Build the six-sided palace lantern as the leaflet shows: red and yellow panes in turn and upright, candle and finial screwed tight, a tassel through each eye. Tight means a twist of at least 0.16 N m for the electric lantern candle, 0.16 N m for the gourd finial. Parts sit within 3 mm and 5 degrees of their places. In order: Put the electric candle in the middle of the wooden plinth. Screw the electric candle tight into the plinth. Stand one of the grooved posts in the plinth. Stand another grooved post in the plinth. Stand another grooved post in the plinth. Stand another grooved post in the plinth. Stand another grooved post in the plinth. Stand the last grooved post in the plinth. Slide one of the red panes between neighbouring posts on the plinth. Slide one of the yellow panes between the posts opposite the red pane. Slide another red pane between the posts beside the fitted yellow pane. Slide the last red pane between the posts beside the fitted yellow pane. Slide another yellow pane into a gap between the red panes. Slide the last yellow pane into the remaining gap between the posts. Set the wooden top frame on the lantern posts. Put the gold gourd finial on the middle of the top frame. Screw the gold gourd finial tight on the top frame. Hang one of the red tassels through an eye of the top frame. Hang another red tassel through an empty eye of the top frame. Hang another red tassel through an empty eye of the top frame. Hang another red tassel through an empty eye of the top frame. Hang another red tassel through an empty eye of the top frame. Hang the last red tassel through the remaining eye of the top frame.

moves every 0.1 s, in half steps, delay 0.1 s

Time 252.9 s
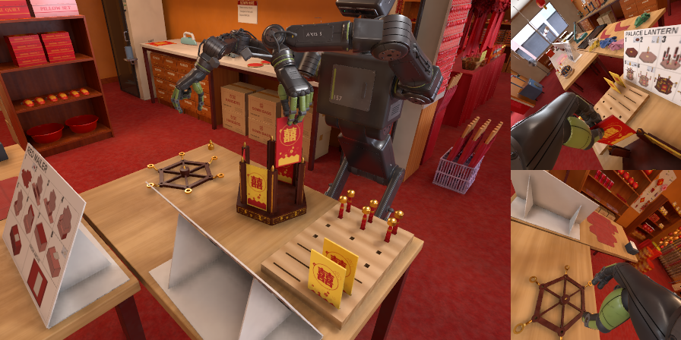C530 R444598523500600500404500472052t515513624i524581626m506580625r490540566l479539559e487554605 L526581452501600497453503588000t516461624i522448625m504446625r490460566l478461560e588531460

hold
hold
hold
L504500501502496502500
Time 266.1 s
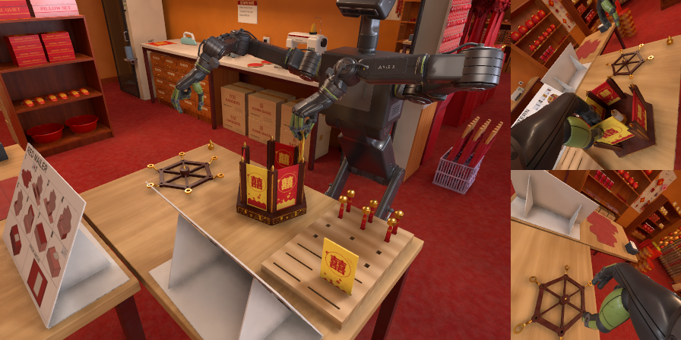C530 R444599523500600500404500472052t515513624i524581626m506580625r490540566l479539559e487554605 L538603471495600500599505509000t515460624i522448625m505445626r490460566l478461560e627545431

L504572501e486540489
L502560500e487534491
L502544500e491528492
L502520500e495518495
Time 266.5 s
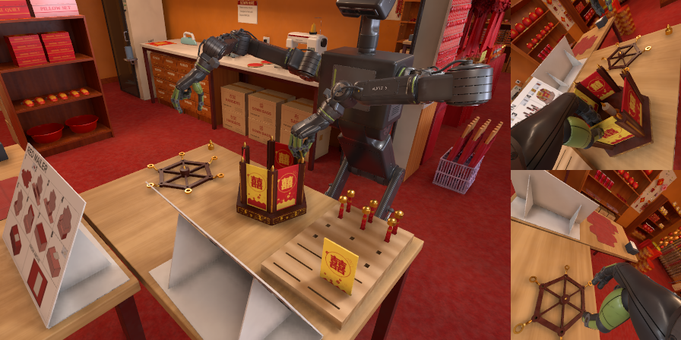C530 R444598523500600500404500472052t515513624i524581626m506580625r490540566l479539559e487554606 L537619471495600500599505509000t515460624i522448625m505445626r490460566l478461560e623555428

L504506501e498508498
Lt501495498i499501499m498500499
Lt501492497i498500499m498501498
Li499500499m499501498
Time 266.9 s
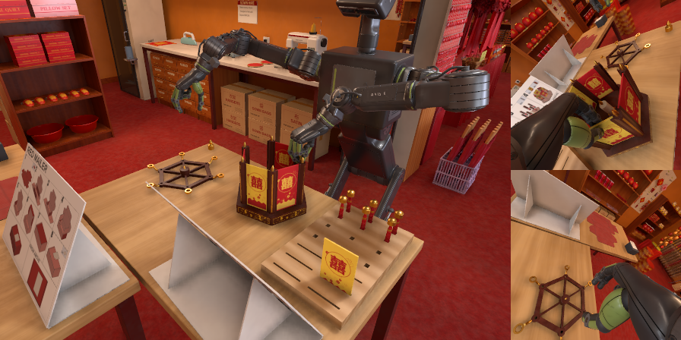C530 R444598523500600500404500472052t515513624i524581626m506580625r490540566l479539559e487554606 L537621471495600499599505509000t515461624i521447625m504444626r490460566l478461560e623555428

L502500498t501497500i500502500m501502500
Lt501502500i501501500m501501500
Lt501504500i501499500m501499500
L502492500t500505500i500496500m501496500
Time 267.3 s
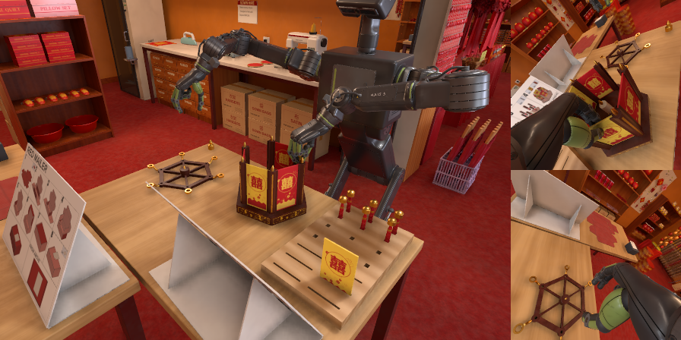C530 R444598523500600500404500472052t515513624i524581626m506580625r490540566l479539559e487554606 L537621471495600499599505509002t515462624i521445625m505444626r490460566l478461560e623556428

L502468500t500512500i501488500m501488500
L502442498t500510500m501491500
L504432489500498500500t500506500i502493500e521458508
L507438475500494500500e527464507
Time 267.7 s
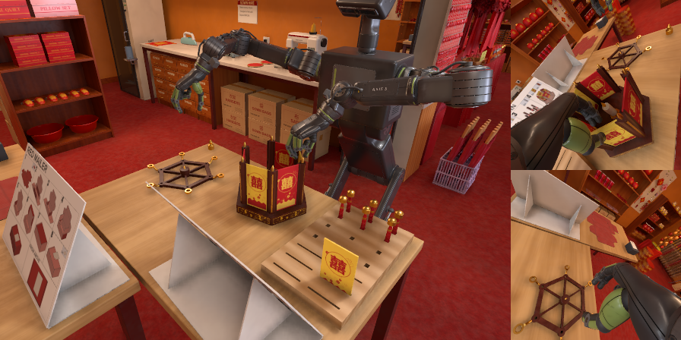C530 R444598523500600500404500472052t515513624i524581626m506580625r490540566l479539559e487554606 L537615471495600500599505509021t515471624i522436625m506434626r490460566l478461560e625552429

L510458449500488500500e536482501
L512478421500482500500
L515492395502478498500
L517502381502476498500
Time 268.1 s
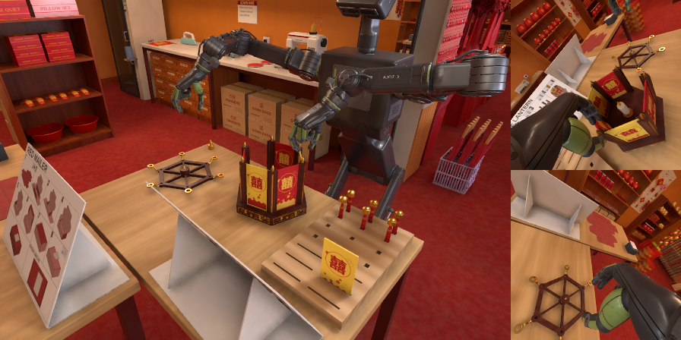C530 R444598523500600500404500472052t515513624i524581626m506580625r490540566l479539559e487554605 L539606458495600499598505519024t515473624i523434625m506433626r490460566l478461560e635549429

L518508377500474498500
L519512375500472498500e531514496
L519514375500472498500
L516516377498472500500
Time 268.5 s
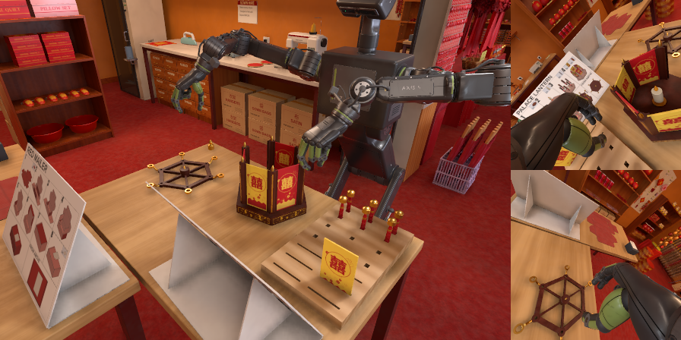C530 R444598523500600500404500472052t515513624i524581626m506580625r490540566l479539559e487554606 L543608431497600501592503538024t515473624i523434625m506433626r490460566l478461560e642553427

L519520375498472500500
L519518375500474500500
L519518375500474498500e488510498
L516518379500472498500
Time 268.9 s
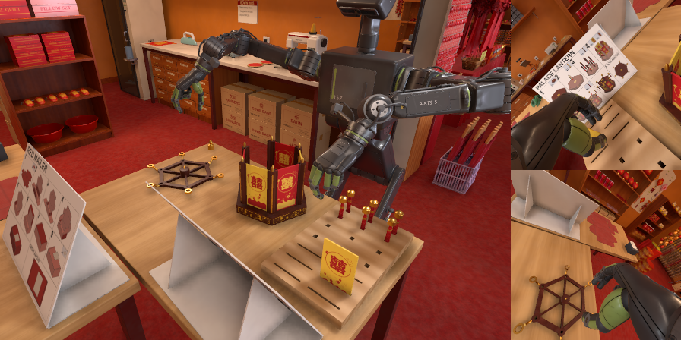C530 R444598523500600500404500472052t515513624i524581626m506580625r490540566l479539559e487554606 L546612404497600501583502556024t515473624i523434625m506433626r490460566l478461560e643557427

L514518387498474500500
L514524399498478500500
L510536429498484500500
L507548453498490500500
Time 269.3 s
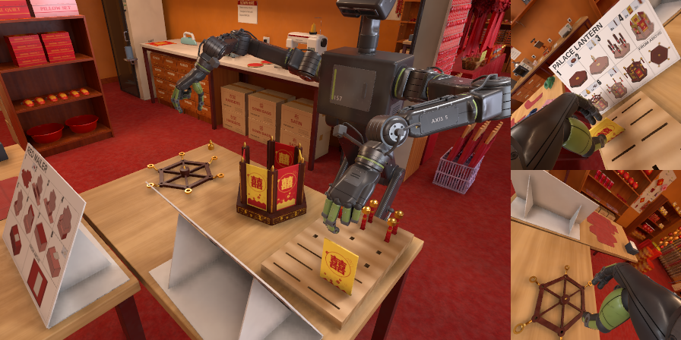C530 R444598523500600500404500472052t515513624i524581626m506580625r490540566l479539559e487554606 L549618380499600501572501569024t515473624i523434625m506433626r490460566l478461560e637561426

L504550480
L503544495500498502500
L502524500e490506498
hold
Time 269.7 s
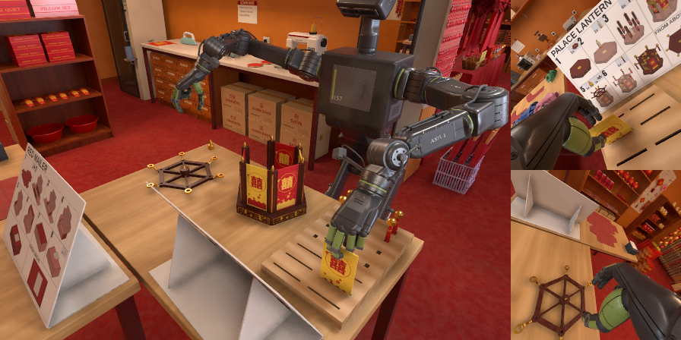C530 R444598523500600500404500472052t515513624i524581626m506580625r490540566l479539559e487554606 L550627376499600500570501572024t515473624i523434625m506433626r490460566l478461560e635565425

hold
hold
L502498502
hold
Lt502484499i498507500m498508501
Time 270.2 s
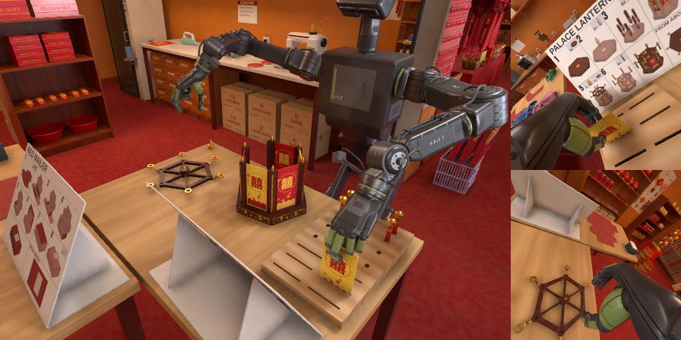C530 R444598523500600500404500472052t515513624i524581626m506580625r490540566l479539559e487554606 L550628376498600500570501572024t515473624i523434625m506433626r490460566l478461560e635565425

hold
Li498507500m499509499
Li499508499m500507498
Li499508499
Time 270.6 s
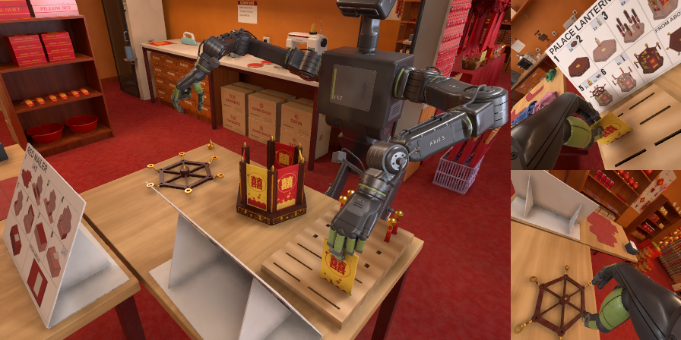C530 R444598523500600500404500472052t515513624i524581626m506580625r490540566l479539559e487554606 L550628376498600500570501572002t516459624i521442625m504442626r490460566l478461560e635565425

Lt500496499i500509498m500508498
Lt500494498i500511497m500509497
Lt500490496i499513495m500509496
Lt500487494i498514494m500508496
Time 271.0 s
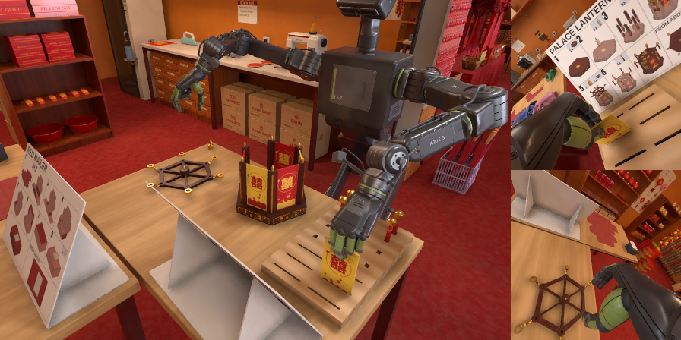C530 R444598523500600500404500472052t515513624i524581626m506580625r490540566l479539559e487554606 L550628376498600500570501572000t516462625i521447625m504447625r490460566l478461560e635565425

Lt500482492i498512494m500506496
Lt501478490i500510495m501504496
hold
hold
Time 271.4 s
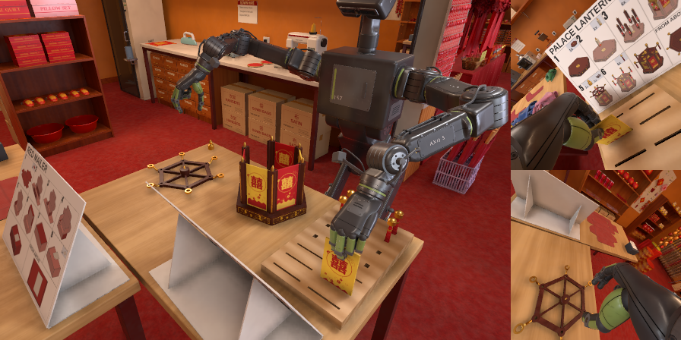C530 R444598523500600500404500472052t515513624i524581626m506580625r490540566l479539559e487554606 L550628376498600500570501572000t515460623i521447625m504446624r490460566l478461560e635565425

L502494500
L502488500
L502470500
L502452502
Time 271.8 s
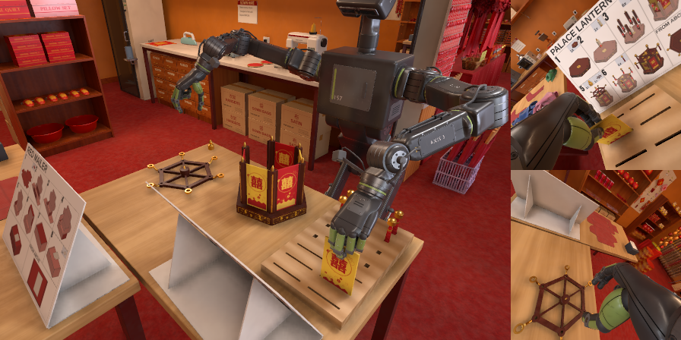C530 R444598523500600500404500472052t515513624i524581626m506580625r490540566l479539559e487554606 L549626376498600500570501572000t516460623i522446625m504445624r490460566l478461560e635564425

L501442506498502498500
L497440516500506500500
L486440540500518500500
L477440565500530500500
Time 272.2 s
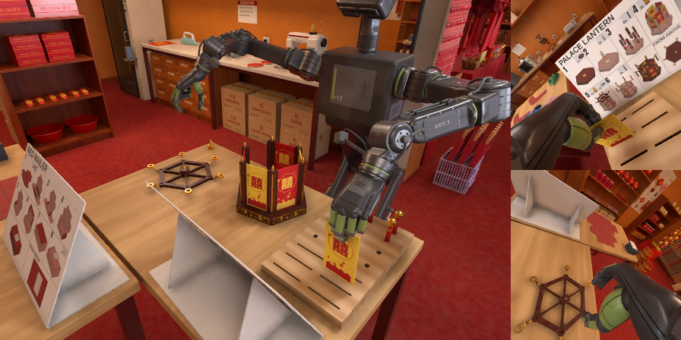C530 R444598523500600500404500472052t515513624i524581626m506580625r490540566l479539559e487554606 L549615378498600500572501569000t516460623i522446625m504445624r490460566l478461560e636561426

L469434584500538500500e501472506
L467432593502542500500
L467432595502544500500
L465432595502544500500
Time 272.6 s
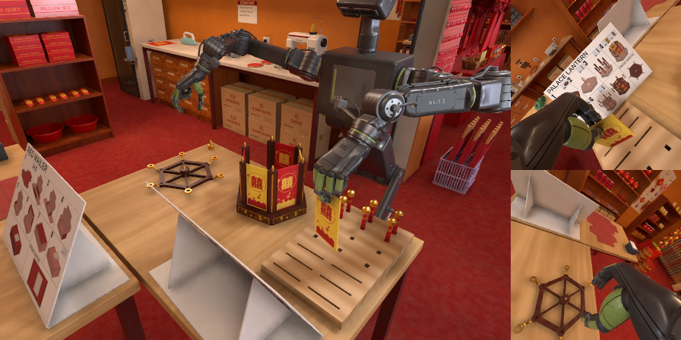C530 R444598523500600500404500472052t515513624i524581626m506580625r490540566l479539559e487554606 L541600399498600501591502542000t516460623i522446625m504445624r490460566l478461560e637554427

L465432595502544500500
L465434595502546500500e470476508
L464432597502546500500
L464434597502544500500
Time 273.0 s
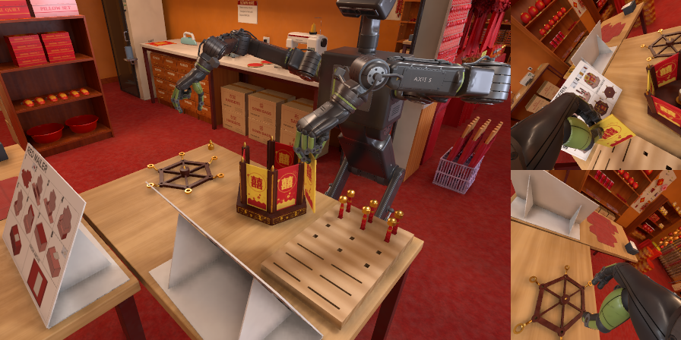C530 R444598523500600500404500472052t515513624i524581626m506580625r490540566l479539559e487554606 L533585420498600502600502510000t516460623i522446625m504445624r490460566l478461560e631549429

L464444599502546502500
L461456604502550502500e444488513
L460472608502550502500e436490516
L460482610502550502500
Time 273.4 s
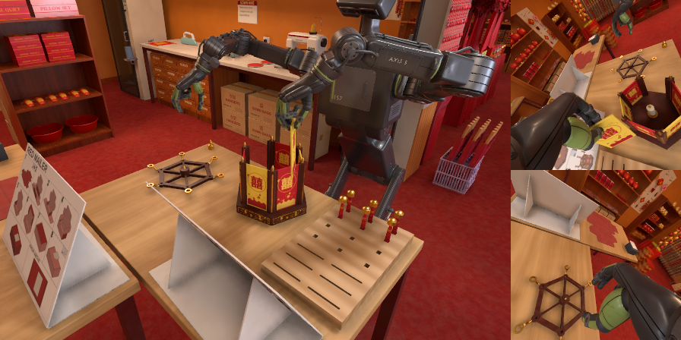C530 R444598523500600500404500472052t515513624i524581626m506580625r490540566l479539559e487554606 L524576442498600503597503474000t516460623i522446625m504445624r490460566l478461560e620547432

L459492612502552502500
L459498612502552502500
L459498614500554502500e418508535
L459498612500552502500e416502544
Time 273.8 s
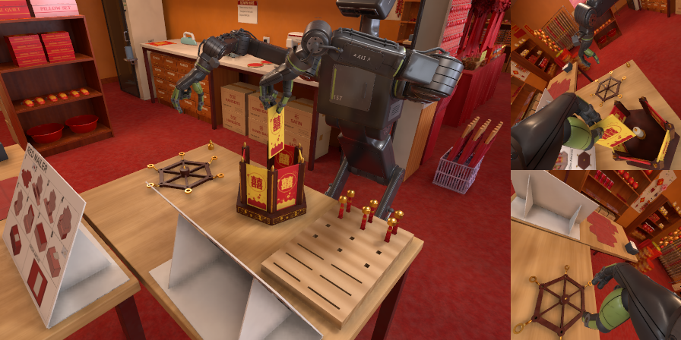C530 R444599523500600500404500472052t515513624i524581626m506580625r490540566l479539559e487554606 L514575466498600503579504439000t516460623i522446625m504445624r490460566l478461560e604549437

L462498611502550502500
L466500601502548502500
L471504582502540502500
L480510557502528502500
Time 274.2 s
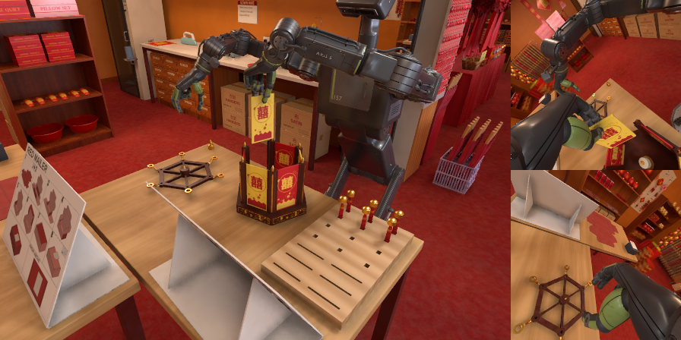C530 R444598523500600500404500472052t515513624i524581626m506580625r490540566l479539559e487554606 L506576488498600504554505416000t516460623i522446625m504445624r490460566l478461560e587551448

L492520531502514502500
L499524514500506502500
L503518505
hold
